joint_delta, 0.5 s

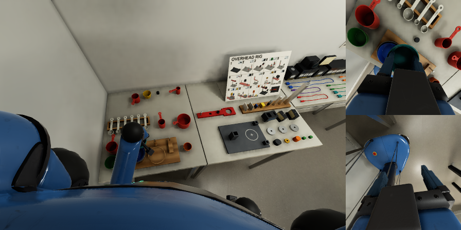R joints 0 -55 144 0 -89 0, 123 -215 54, 0 0 -100, 0 -100 0, 94. L joints -6 -20 144 -13 -113 47, 321 238 142, 21 19 -96, 74 -67 3, 49. Torso joints 716. Base. Head 12 58. Camera 97 14 808, 52 11 -85, 21 -98 0

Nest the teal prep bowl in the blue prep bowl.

R499500500500500501500 L545401479508600512509 B500500500
